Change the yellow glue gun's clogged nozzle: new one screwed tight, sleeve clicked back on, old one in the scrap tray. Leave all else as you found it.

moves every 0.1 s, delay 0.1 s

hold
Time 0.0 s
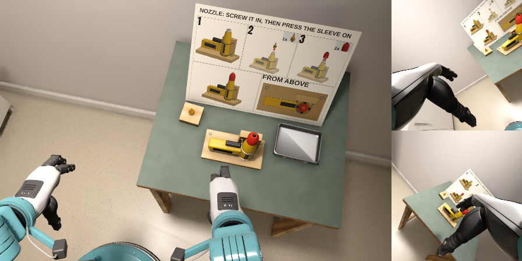C569 R511678276500600500504500600096t515488623i524605624m506606625e518608183 L433674280500600500496500400096t515512623i524395624m506394625e365626224

hold
Li501500500
Li502500500m501500500
Lm502500500
hold
Li501500500
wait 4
Ri501500500
Ri502500500m501500500
Rm502500500
hold
hold
Ri501500500
hold
Ri500498501 Li500502501
R501494502500501500500t500505501i500491501m500494500 L499494503500501500500t500495501i500509501m500506500
R503484506500502500500t500511501i500486501m500488500 L497486507500503500500t500489501i500514501m500512500
R506471512500504500500t500511501i500488500m500488500 L495474512500505500500t500489501i500512500m500512500
R508460517500506500500t500513500i500490500m500488500 L494462517500507500500t500487500i500510499m500512500
R509453520500507500500t500512500i500489500m501488500 L494454521500508500500t500488500i500511500m500512500
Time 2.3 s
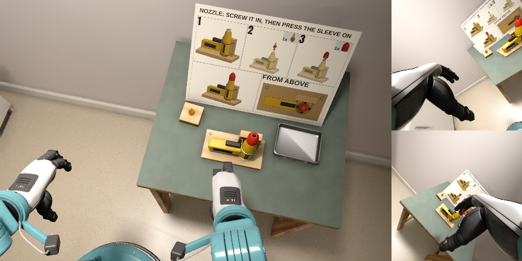C569 R513671279500600500507500600081t515498624i524592626m506596625e520608184 L432668283500600500492500400081t515502624i524408626m506404625e364626226

R509450521500508500500t500512500i500489500m501488500 L494451523500509500500t500488500i500512500m500512500e498495528
R508449523500508500500t500512500i500489500m500488500 L494451524500509500500t500488500i500505500m500512500
R508449523500508500500t500511500i500489500m500488500 L494451524500510500500t500496500i500505500m500505500
R508448522500508500500t500510500i500495500m500493500 L494451524500510500500t500497500i500503500m500505500
R509448521500508500500t500502500i500496500m500495500 L494450524500509501500t500497500
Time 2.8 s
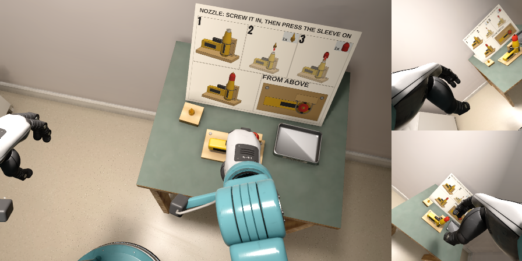C569 R517643291500600500522500598043t515517624i524574626m506576625e526608198 L428641296500600500474500403050t515486624i524421625m506421625e363623243

R509448521500508500500t500503500i500498500m500497500 L494450523500509501500e502481544
R508449520499507500500t500499500m500499500 L494450523500509500500t500491499i500505499m500504499e492473554
R508449520499507500500t500510499i500494499m500495499 L494451524499509500500t500498500i500501500m501500500e486466557
R508448520500508499500t500502500i500499500m500499500 L493451524499509500500e484459555
R508448519500508500500t500507499i500497499m500496499e515477544 L494452523500509500500e482455550
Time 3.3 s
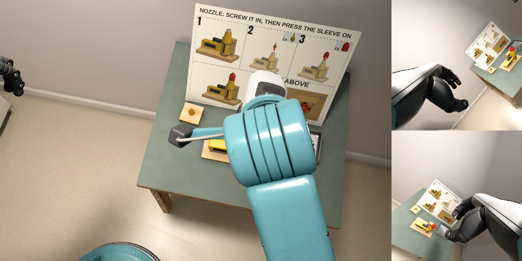C569 R521619300500600500534500594035t515521624i524570625m507572625e533604216 L426618307500600500460500408040t515480624i524426625m506425625e361612263

R508450518500507500500t500498500i500503500m500501500e521465538 L494454521500509500500t500502500i500499500e481453543
R507459515500506500500e522460527 L496461517499508500500e484457533
R506469512500505500500e518465517 L498471513499506500500e487466523
R504481507e510478510 L499483508500503499500e492479512
Re504491504
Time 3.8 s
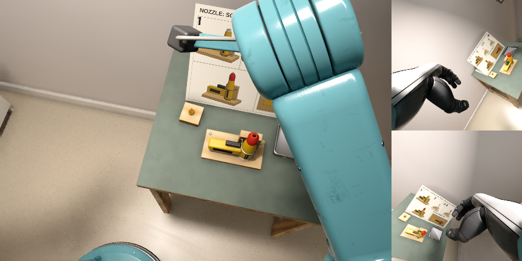C569 R525596309500600500545500589033t515523624i524571625m507571625e542588233 L423596317499600500447499415044t515483624i524424625m507424625e353590283

L500499500
hold
hold
hold
R500503500 L499502500
R500507500e500506499 L498505499e499506500
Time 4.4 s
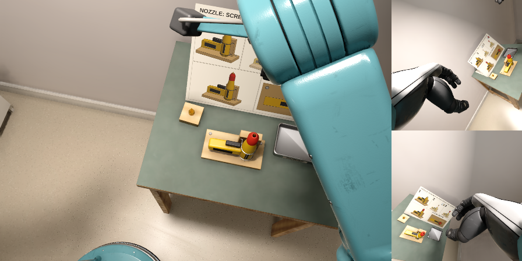C569 R525594310500600500545500589034t515523624i524571625m507571625e543585234 L423595317500600500447500415044t515483624i524424625m507424625e352589284

R499510500e500511500 L498509499e500511500
R499513500e500514501 L499513500e501515500
R500516500e500517500 L500516501e502517500
R500520500e500520500 L500520500e502521500
R500523500e500523500 L500523500e502524499
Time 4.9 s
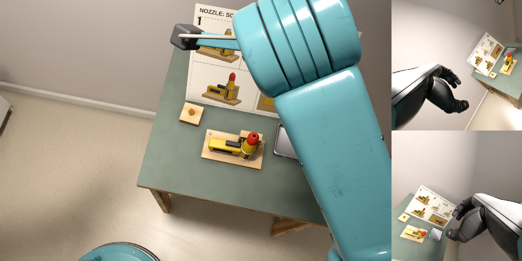C569 R525600310500600500545500589034t515523624i524571625m507571625e543591234 L422600317500600500447500415044t515483624i524424625m507424625e352595284

R500526500e499524499 L500526500e501526499
R500527500e499525498 L500528500e500526498
R500526500e499524498 L500526500e500525499
R500523500e500522500 L500522500e501523500
R500521500e500522501 L500521500e502522501
